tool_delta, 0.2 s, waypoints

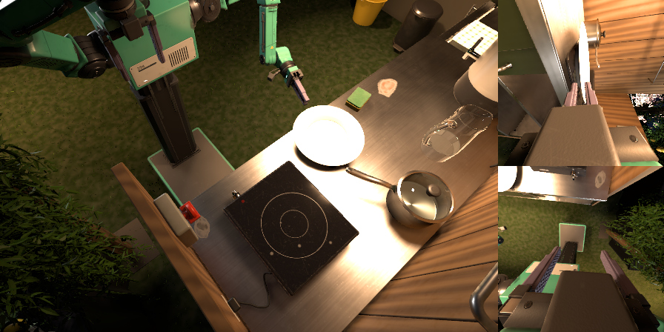R -234 473 493, 0 100 0, -78 0 -62, 80. L 237 878 737, 41 16 -90, 7 -99 -14, 14. Camera 1282, 1 89 45, 100 -1 0

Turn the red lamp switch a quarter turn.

R500500500500500500500 L474502505504492496500
